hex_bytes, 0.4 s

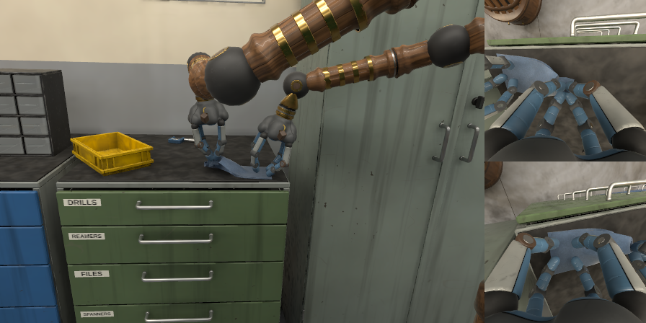R 80 368 1053, -31 95 1, -64 -22 74, 41, tips 0 -30 178, 31 0 178, 0 31 178, -30 0 178. L -86 331 1066, 14 99 1, -68 10 -73, 5, tips 0 13 180, 13 2 180, -2 -11 181, -13 -2 180. Camera 1344, 1 31 95, 100 -3 0

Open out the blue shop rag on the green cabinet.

8368227EA81A8137B0AB280074580187B8007FE80087B7FE7438097FE800800800800800800FFF800800800800800800800800800800800800
